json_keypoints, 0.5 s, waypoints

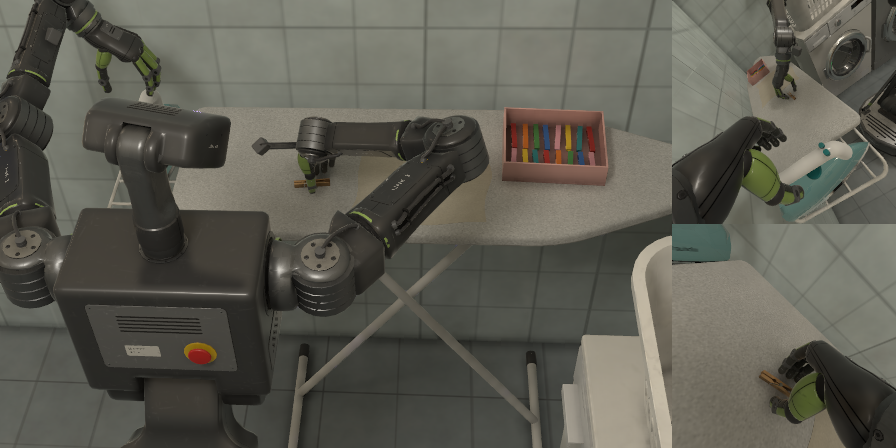R 529 -138 900, 0 1 -100, 99 14 0, 35, tips 15 22 124, 21 72 125, 4 72 125, -12 73 122, -28 74 110. L 597 213 1070, -4 0 -100, 4 100 0, 70, tips 15 -4 124, 21 -89 126, 4 -89 125, -12 -90 121, -27 -89 109. Camera -913 -367 2268, 69 9 -72, 8 -100 -5
{"right": {"points": [529.0, -139.7, 1020.0, 501.3, -142.3, 900.1, 555.8, -134.5, 899.9], "thumb": [15.0, 21.9, 124.1], "index": [20.9, 71.5, 125.2], "middle": [4.1, 72.2, 125.2], "ring": [-12.4, 72.6, 121.8], "little": [-28.0, 74.2, 109.6]}, "left": {"points": [602.6, 213.4, 1190.3, 599.3, 258.3, 1070.3, 595.6, 168.1, 1070.6], "thumb": [15.0, -4.0, 124.3], "index": [21.0, -89.2, 125.7], "middle": [3.6, -89.3, 125.2], "ring": [-12.5, -89.8, 121.2], "little": [-27.1, -88.8, 108.8]}}

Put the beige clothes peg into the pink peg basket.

{"right": {"points": [528.9, -138.8, 1012.1, 501.1, -141.4, 892.1, 556.0, -133.6, 892.0], "thumb": [15.1, 21.3, 124.1], "index": [20.9, 71.5, 124.9], "middle": [4.1, 72.5, 124.9], "little": [-27.9, 74.0, 109.6]}, "left": {"points": [602.3, 214.0, 1190.0, 599.0, 258.8, 1069.9, 595.2, 168.6, 1070.2], "thumb": [15.2, -3.9, 124.2], "index": [20.9, -88.7, 125.6], "middle": [3.7, -89.5, 125.2], "ring": [-12.5, -90.0, 121.2]}}
